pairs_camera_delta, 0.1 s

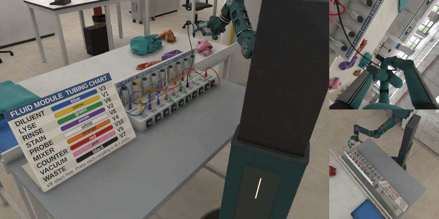R 162 -408 1416, -82 12 56, -35 -87 -34, 14, tips 0 30 105, 7 4 149, -7 4 149. Base. Camera 1625, 0 -84 -54

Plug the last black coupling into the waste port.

position x=-26 y=+23 z=-12 rotation rx=+0.0 ry=-0.2 rz=+0.0 grip=-14 thumb thumb_x=+0 thumb_y=+0 thumb_z=+0 index index_x=-10 index_y=-5 index_z=-6 middle middle_x=+10 middle_y=-5 middle_z=-6 | base forward=+0 left=+0 turn_left=+0.0
